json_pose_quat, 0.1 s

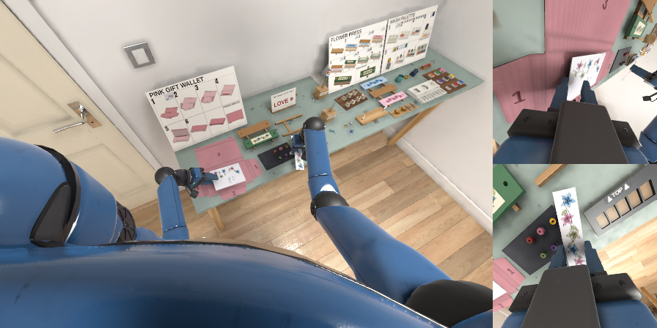R 647 -115 61, 17 4 -98, 24 -97 0, 37. L 421 247 30, 41 -60 -69, 39 -57 73, 28. Base. Head 13 61. Camera 95 14 844, 47 11 -87, 22 -97 0
{"right": {"position": [0.647, -0.115, 0.061], "rotation": [0.012, -0.989, -0.120, -0.087], "gripper": 0.037}, "left": {"position": [0.421, 0.247, 0.030], "rotation": [0.377, 0.877, 0.273, 0.115], "gripper": 0.028}, "base": [0.000, 0.000, 0.000], "head": [0.225, 1.064]}

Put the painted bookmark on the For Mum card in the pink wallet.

{"right": {"position": [0.628, -0.083, 0.062], "rotation": [0.018, -0.970, -0.218, -0.103], "gripper": 0.035}, "left": {"position": [0.417, 0.252, 0.029], "rotation": [0.373, 0.879, 0.273, 0.114]}, "head": [0.224, 1.064]}
